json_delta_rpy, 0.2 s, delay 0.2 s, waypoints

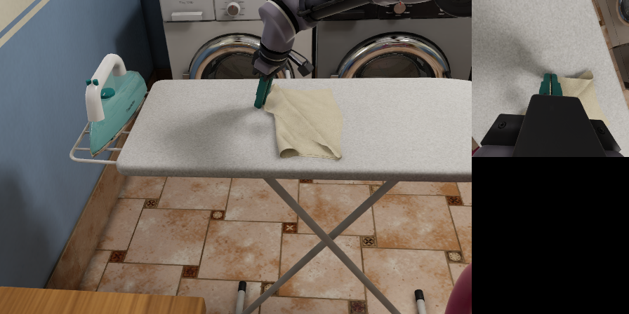R 747 593 894, 16 26 -95, 86 -51 1, 3. Camera -301 474 1554, 78 14 -62, 12 -99 -8

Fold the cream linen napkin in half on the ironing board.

{"arm": {"position": {"x": 5.1, "y": -2.9, "z": -0.7}, "grip": 0.00}}
